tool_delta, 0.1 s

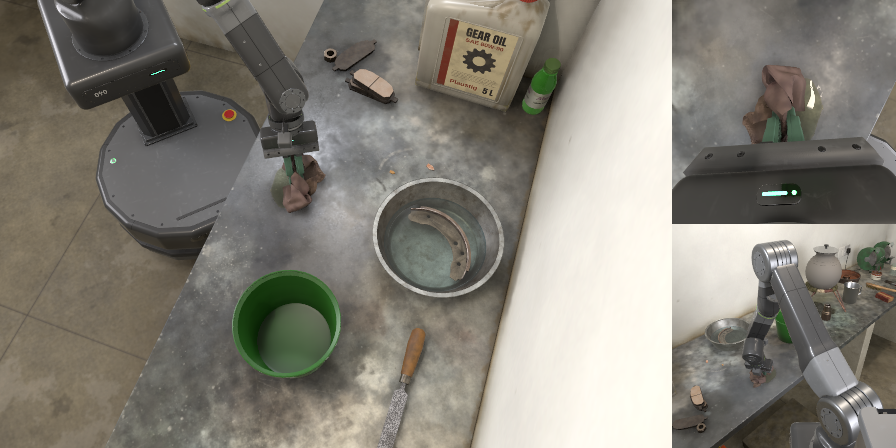R -110 1001 567, 7 90 -44, -99 0 -16, 8. Camera 1738, -2 91 42, 100 3 0

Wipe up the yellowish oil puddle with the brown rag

R472508488500500500499
